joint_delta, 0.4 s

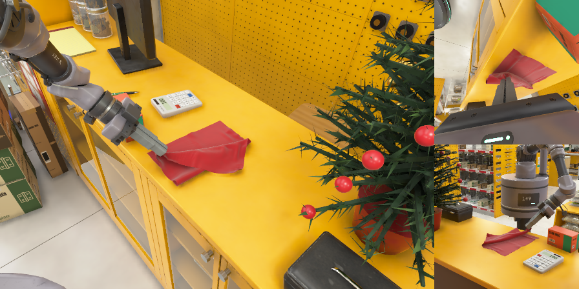R joints -10 68 75 -72 72 -61, 568 -93 1039, -2 -71 -71, 100 -5 1, 1. Torso joints 355. Camera 8 -246 1580, 74 1 -68, 5 -100 4

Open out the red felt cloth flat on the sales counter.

R499502504496488508499
